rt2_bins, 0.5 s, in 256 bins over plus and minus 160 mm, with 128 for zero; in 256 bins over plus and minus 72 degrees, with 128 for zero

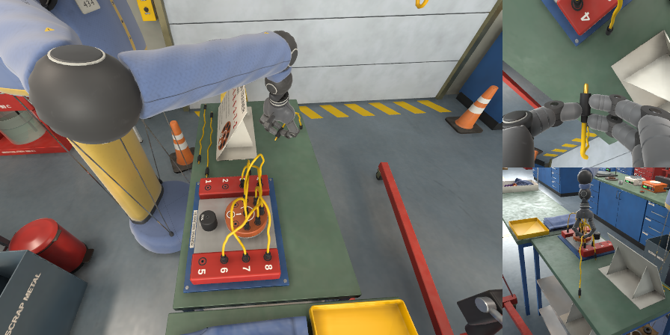R 764 -87 223, 5 31 -95, -89 44 10, 8, tips 0 -18 159, 15 13 161, -15 13 161. Base. Camera 793 -788 808, -13 65 -75, 98 18 -1

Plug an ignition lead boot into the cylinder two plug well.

0 73 96 158 156 117 110 255 128 128 128 128 128 128 128 128 128 128 128 128
